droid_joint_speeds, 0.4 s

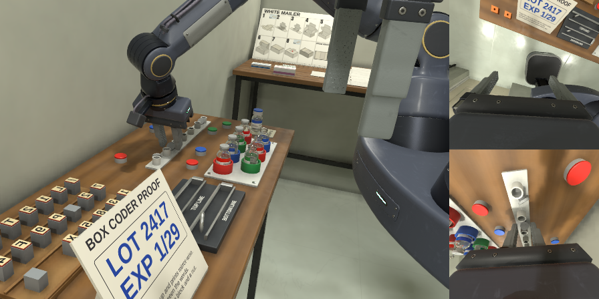R joints -5 64 5 72 -51 70 -36, 549 -201 26, -12 -42 -90, 97 -26 0, 27. L joints -19 -6 -19 113 -23 74 7, 329 292 282, 0 0 -100, 0 -100 0, 110. Torso joints 529. Camera 425 597 353, 0 -92 -38, -100 -4 9

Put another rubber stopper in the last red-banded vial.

[0.00, 0.02, 0.00, -0.01, 0.00, -0.01, 0.00, 0.75, 0.00, 0.00, 0.00, 0.00, 0.00, 0.00, 0.00, 0.00, 0.000]
